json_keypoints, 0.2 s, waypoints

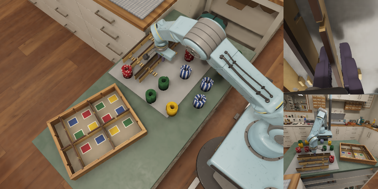R 658 -67 37, 0 0 -100, -100 0 0, 12. Base. Camera 259 443 910, 34 -29 -89, -75 -66 -7
{"arm": {"points": [657.6, -67.1, 157.4, 673.6, -67.2, 37.4, 641.6, -67.3, 37.4]}, "base": [0.0, 0.0, 0.000]}

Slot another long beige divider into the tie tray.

{"arm": {"points": [658.2, -67.1, 157.8, 668.1, -67.2, 37.8, 648.1, -67.3, 37.8]}, "base": [0.0, 0.1, 0.000]}
